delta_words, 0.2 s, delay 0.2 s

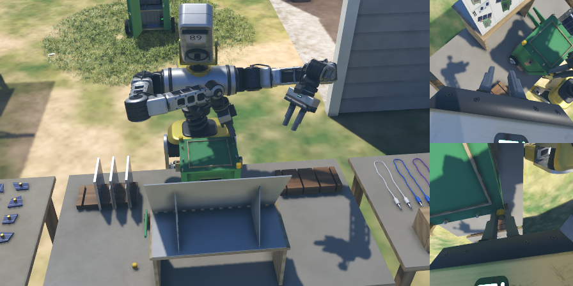R 67 1065 1472, 34 94 2, -9 1 100, 17. L 262 926 1322, -38 86 -33, -65 0 76, 30. Base. Camera 1334, 0 61 80, 100 0 0

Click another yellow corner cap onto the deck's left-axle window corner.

R down 8 tipaway 0 close 10 L right 0 B500500500
